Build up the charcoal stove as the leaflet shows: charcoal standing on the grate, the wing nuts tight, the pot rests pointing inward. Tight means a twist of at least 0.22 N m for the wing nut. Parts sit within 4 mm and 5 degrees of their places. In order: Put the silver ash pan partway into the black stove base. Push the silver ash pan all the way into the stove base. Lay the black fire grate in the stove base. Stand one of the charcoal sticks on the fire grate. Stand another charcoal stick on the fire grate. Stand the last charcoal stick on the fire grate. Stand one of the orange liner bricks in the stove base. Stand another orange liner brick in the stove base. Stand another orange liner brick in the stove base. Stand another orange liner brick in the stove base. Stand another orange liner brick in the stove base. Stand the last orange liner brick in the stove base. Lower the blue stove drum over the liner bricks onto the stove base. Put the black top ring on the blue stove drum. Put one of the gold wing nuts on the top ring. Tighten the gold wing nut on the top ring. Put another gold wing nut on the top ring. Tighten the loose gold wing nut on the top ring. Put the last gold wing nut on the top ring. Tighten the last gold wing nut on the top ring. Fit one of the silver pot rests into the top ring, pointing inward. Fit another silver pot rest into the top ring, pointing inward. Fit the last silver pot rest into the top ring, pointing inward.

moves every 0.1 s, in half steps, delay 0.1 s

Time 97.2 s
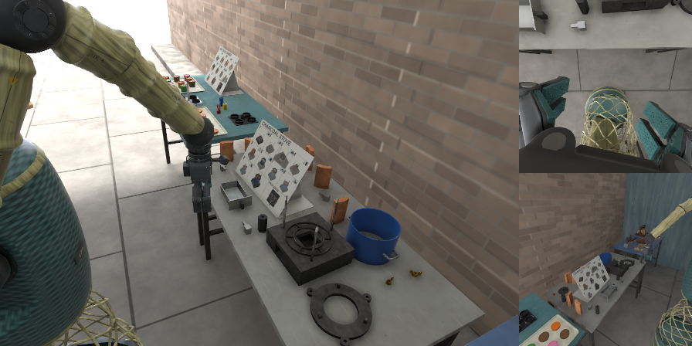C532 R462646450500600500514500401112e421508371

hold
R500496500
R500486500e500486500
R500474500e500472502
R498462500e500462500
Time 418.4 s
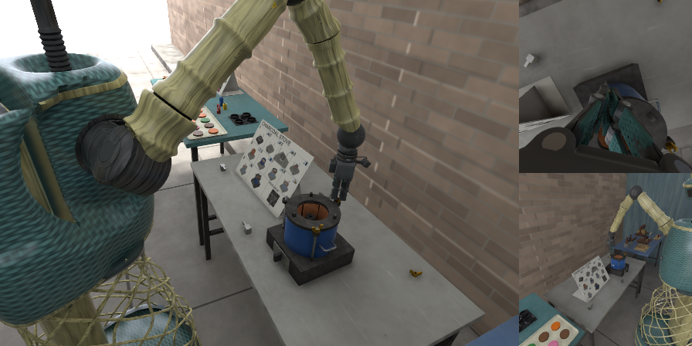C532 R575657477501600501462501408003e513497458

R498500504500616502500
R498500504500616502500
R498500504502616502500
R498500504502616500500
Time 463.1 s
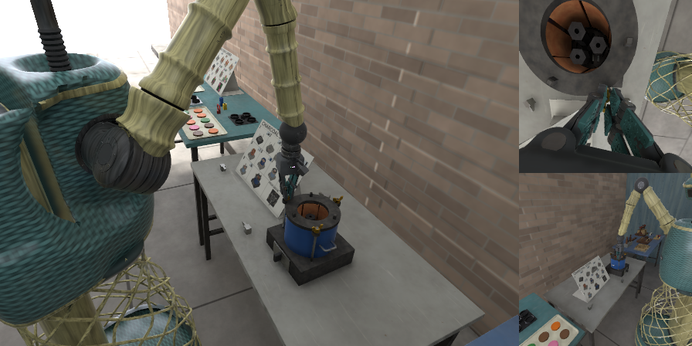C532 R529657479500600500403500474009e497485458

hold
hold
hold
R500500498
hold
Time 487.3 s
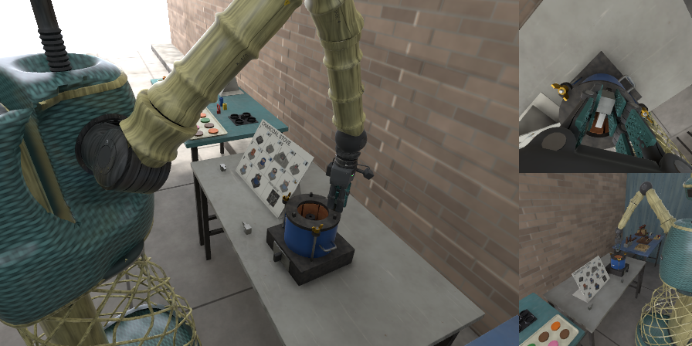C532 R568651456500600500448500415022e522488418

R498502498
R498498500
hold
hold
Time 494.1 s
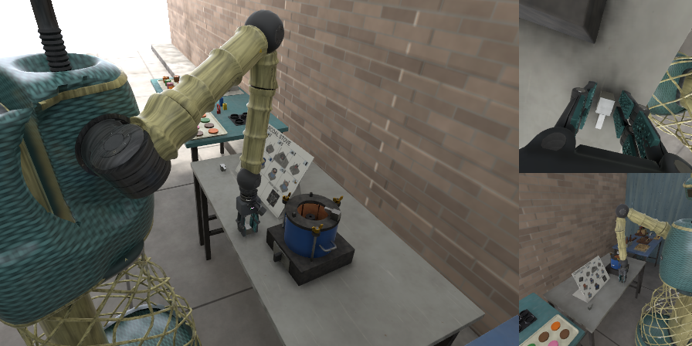C532 R496710489500600500413500451023e504532498

hold
hold
hold
R502478500500502500500
R506456500500504500500
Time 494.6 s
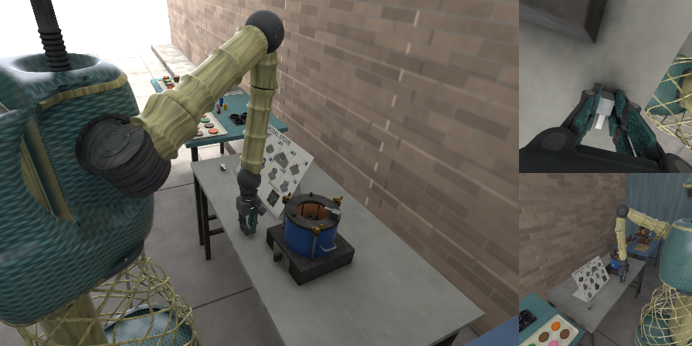C532 R496708489500600500413500451022e504531497

R516430498500512500500
R526412494500522500500
R536396493500530500500
R542388491500534500500
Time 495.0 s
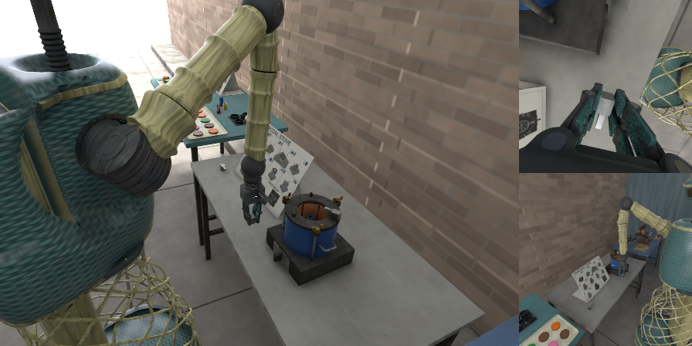C532 R500693489500600500408500462022e502518490

R544386489500536500500
R542386487498538502500
R542386485498540502500e449406425
R546390481500544500500
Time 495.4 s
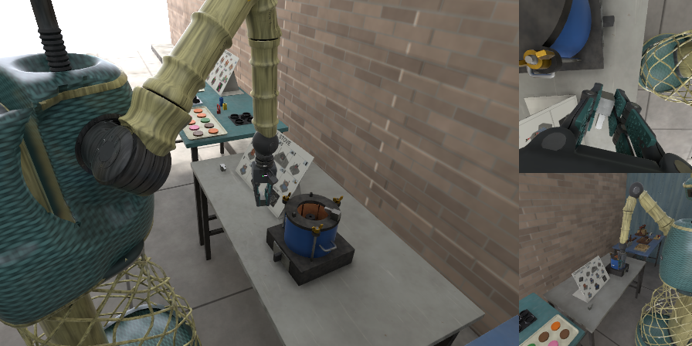C532 R511665485499600500400499493022e493489469

R552404471500552498500
R557422461498562500500
R561450447498574500500
R561478435498580500500
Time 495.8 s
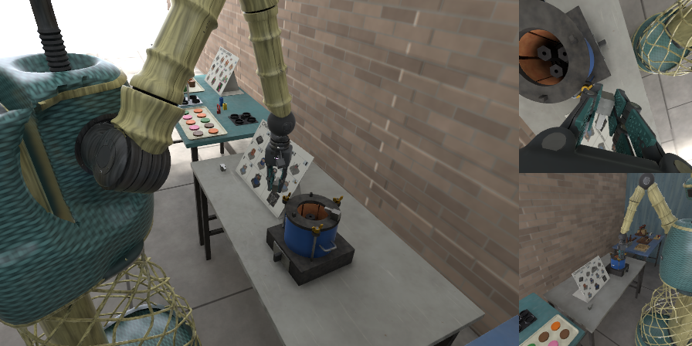C532 R523648477499600501408499539022e485478458

R553496429498576500500e516500486
R543504429498568500500
R531510434498558498500
R519514448498546498500
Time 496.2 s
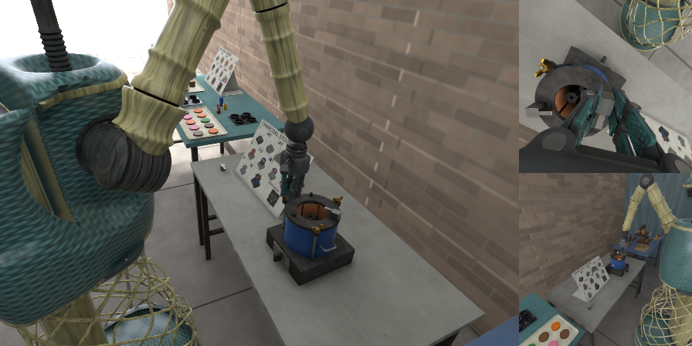C532 R532648463499600501436499577022e488478455

R510518466498530498500
R506518480498514500500
R502510490500506500500
hold
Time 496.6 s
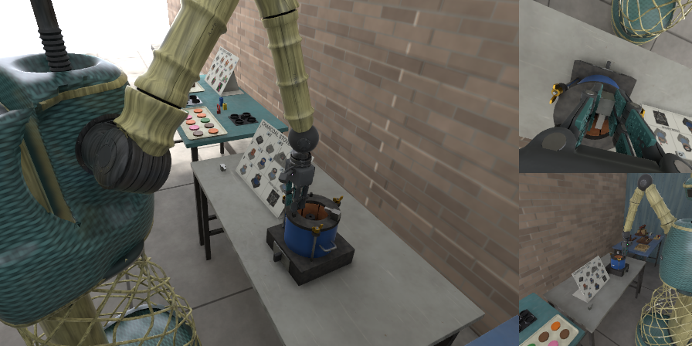C532 R534652456499600500452499588022e494480454

hold
hold
R500500502
hold
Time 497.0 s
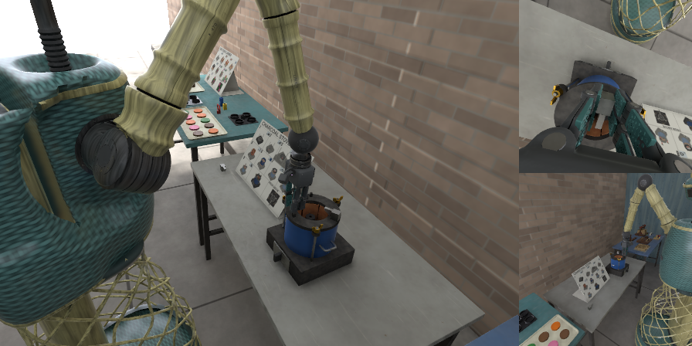C532 R534652456500600501452499588022e494481453

hold
hold
R500508498
R500518498498500498500
R500522498
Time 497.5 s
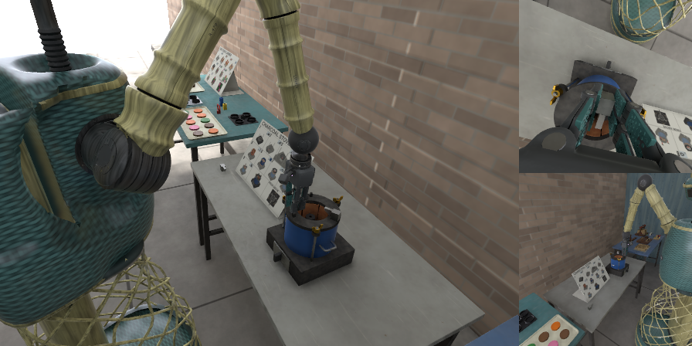C532 R534652456500600500452499588022e496481453

R498522500
R498518500
R500514500
R500510500
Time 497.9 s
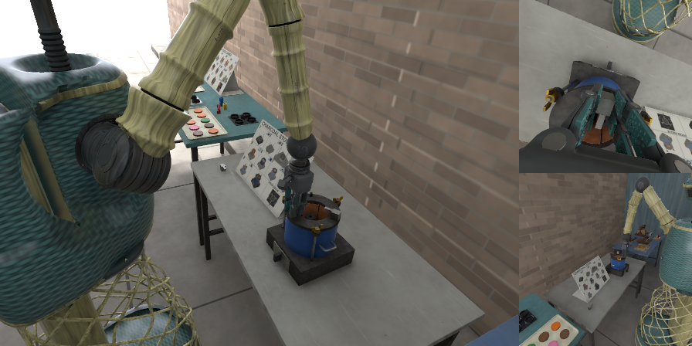C532 R534657456500600500452500588022e500484454

R500504500
hold
hold
hold
R500500500500500500514
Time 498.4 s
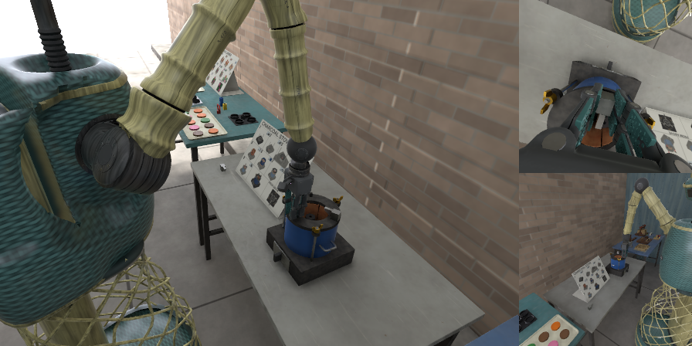C532 R534659456500600500452500588022e502485454

R500500500500500500510
hold
hold
hold
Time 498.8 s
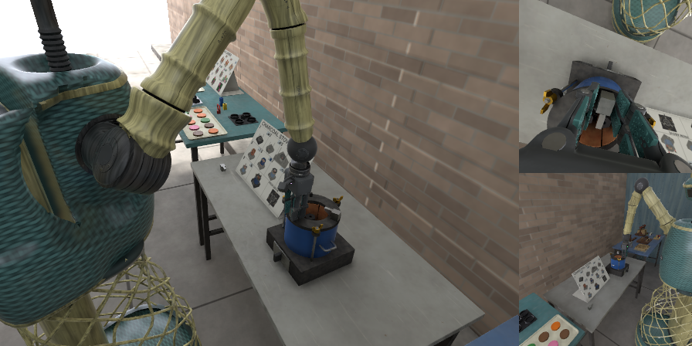C532 R534659456500600500452500588032e502485454

hold
R498480500
R498458502500500500510
R492438510500492500500
R484432524500478500500e424458501
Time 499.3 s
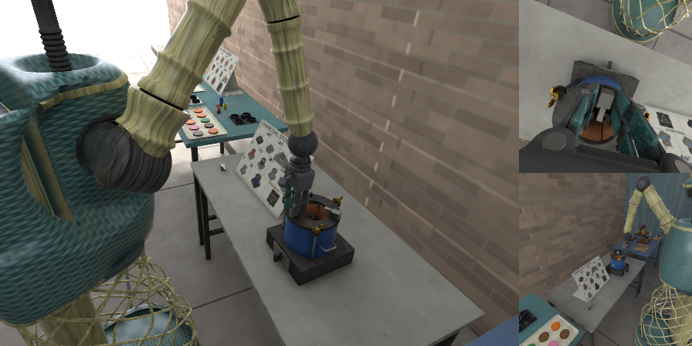C532 R534653456500600500452500588032e497482454

R473454552500454500500e438472507
R463484577500432500500e460490517
R459502589498422500500e474500522
R455506591500420500500e482504522
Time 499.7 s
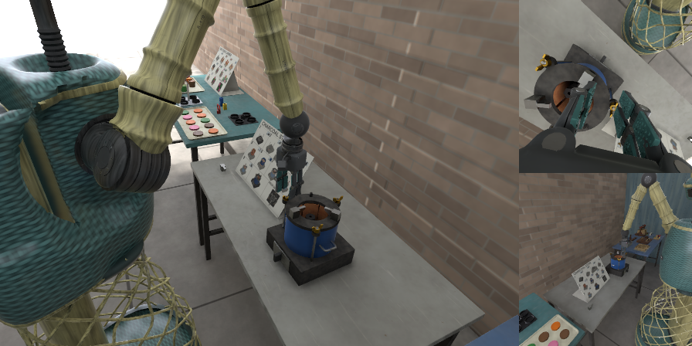C532 R528645469501600500422501562042e483476456

R451506589500420502500e488506520
R451508589500420502500
R455516589502422502500
R457524589502422502500
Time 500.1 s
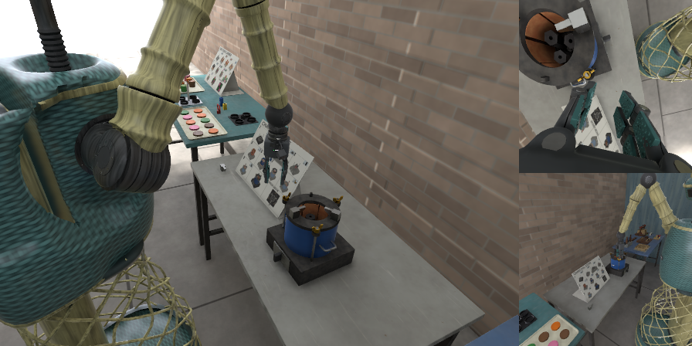C532 R516647491500600499400500499042e478479464

R457526589502422502500
R455528587502422500500
R455530585502422500500
R455532585502422502500e515534538
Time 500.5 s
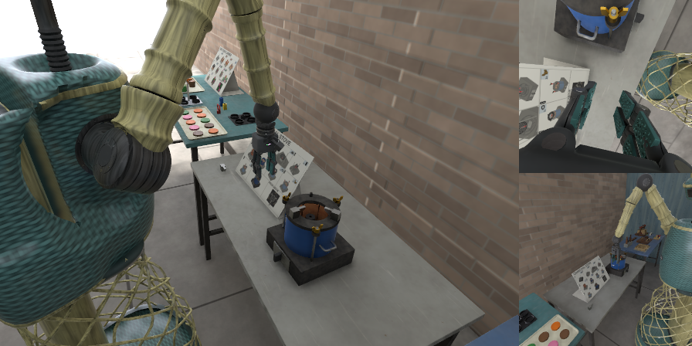C532 R508653508501600499414500449042e478483470

R455534585500424502500e517538538
R457534585500424500500
R457534585502424500500
R455532585502424502500
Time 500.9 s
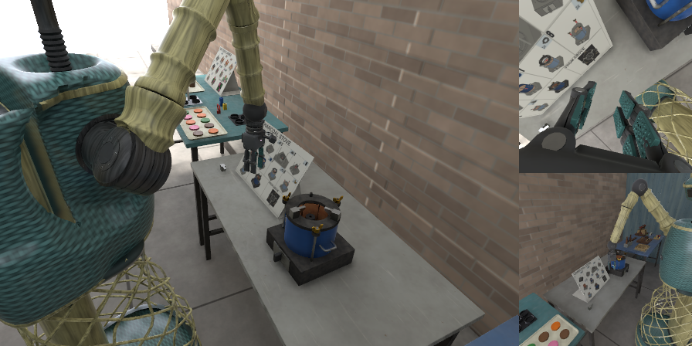C532 R498660526501600499457499410042e480491480

R455532583502422502500
R457532585502422500500
R455532587502424500500e519552538
R455530587500424500500
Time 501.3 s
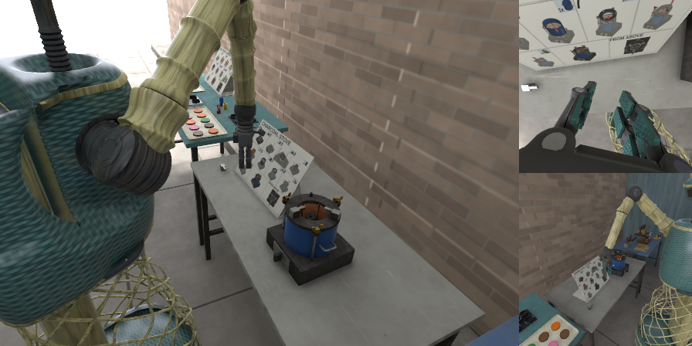C532 R488667545501600499515499401042e482501489

R457530585500424502500
R457530585502424502500
R455530587502424500500
R453530587502422500500
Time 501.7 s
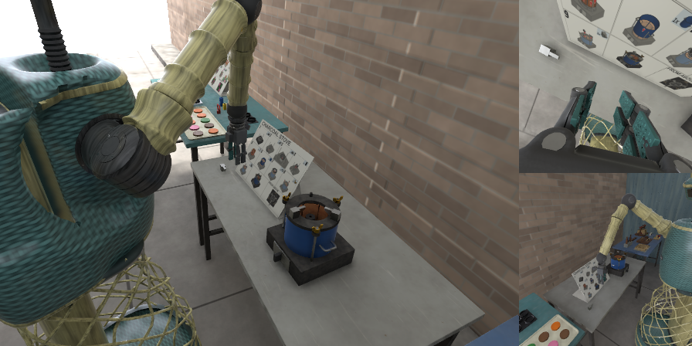C532 R479674564500600499567499426042e487514497

R453532587502422500500e524580534
R457534585502424500500e522584534
R459532583502424500500
R455530583502426500500
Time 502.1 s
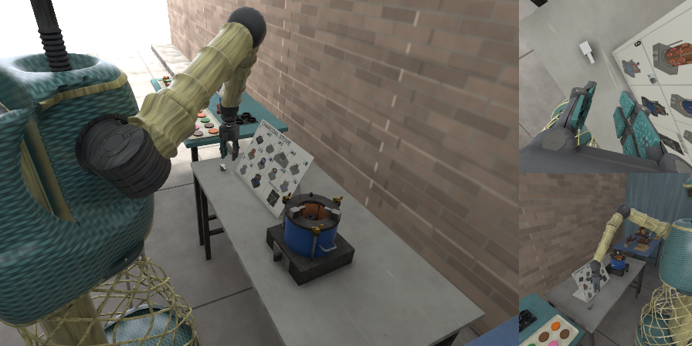C532 R469681583500600499597500476042e491532505

R457530577500430500500
R463528567500438500500
R473526552502452502500
R477524540502462502500
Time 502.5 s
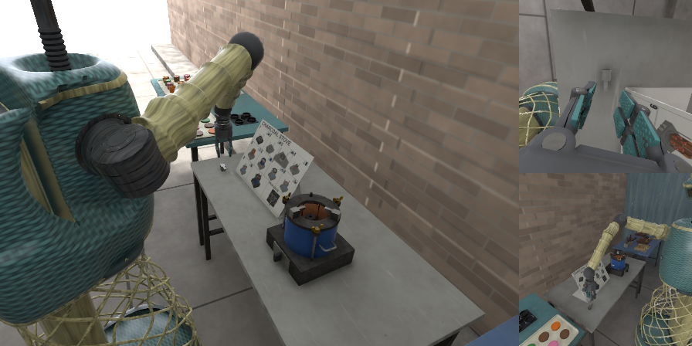C532 R461687599500600499597500526042e490549513

R486520526502476500500e496540512
R490516516502486500500
R496510508
R498502502502498500500
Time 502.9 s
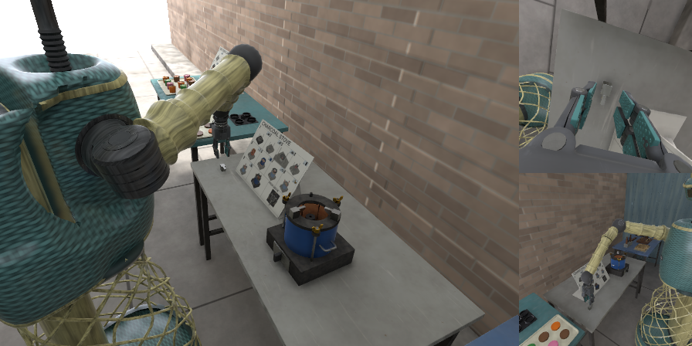C532 R458691605500600499591500542042e489559516

hold
R500500498
hold
hold
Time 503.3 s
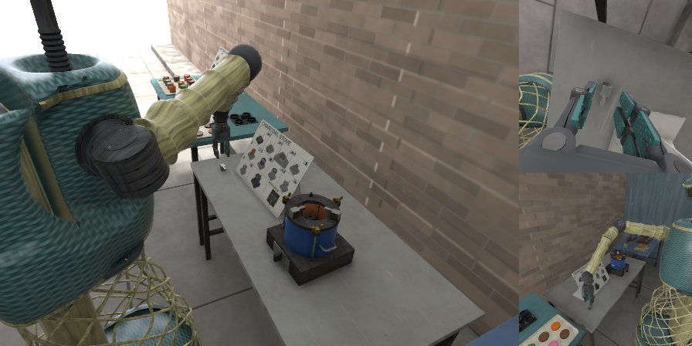C532 R458691605500600500591500542042e489559516

hold
R502514498
R506532498
R506550498
R504558498
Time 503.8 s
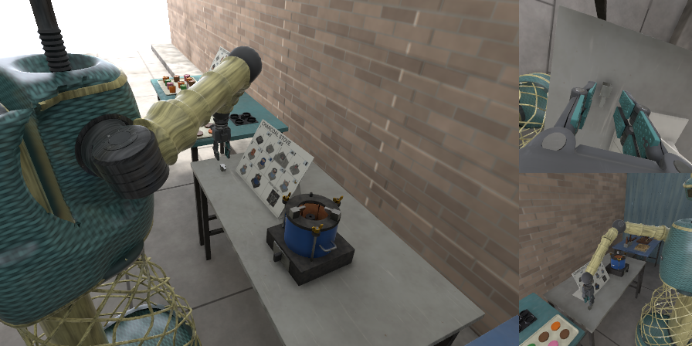C532 R458695604500600500591500542042e489561516

R500556498500500498500
R500546498500500498500e498538506
R500532498e504530502
R502520500e498518504
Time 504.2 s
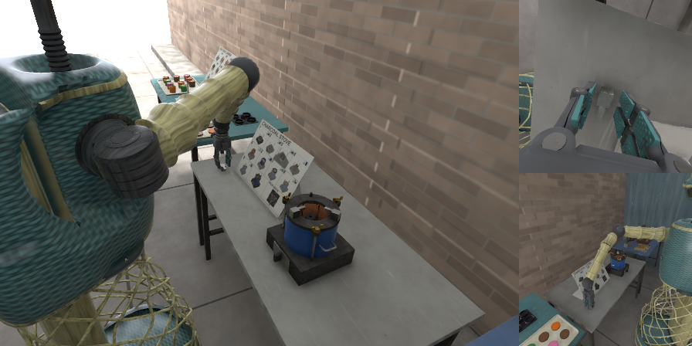C532 R459707604500600499591500542042e488572518

R500512500
hold
hold
R500498500500500500468
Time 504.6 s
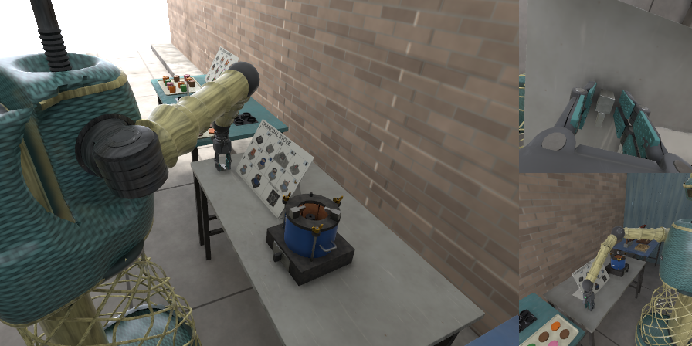C532 R459710604500600500591500542042e488573518

hold
hold
hold
hold
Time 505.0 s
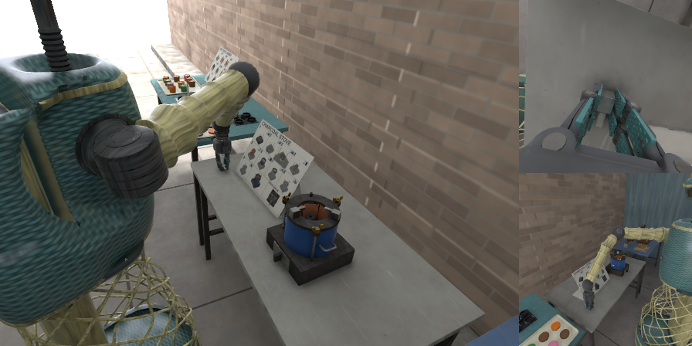C532 R459710604500600500591500542022e488573518

hold
R504482494
R510464486
R524452468500504500500
R539450449500506500500
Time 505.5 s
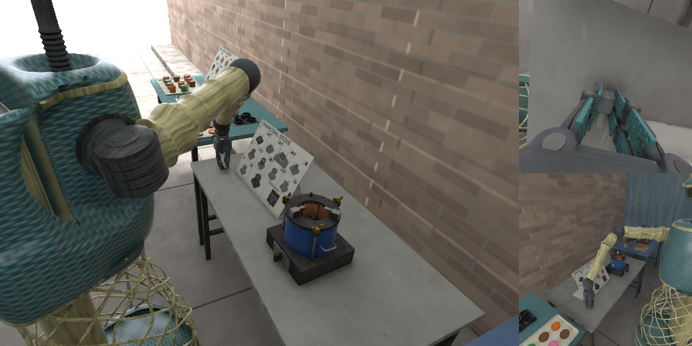C532 R460706603501600500591499542022e489569517

R555450431500508500500e555426457
R563452419498510502500
R569454413498510502500
R571454409498510500500
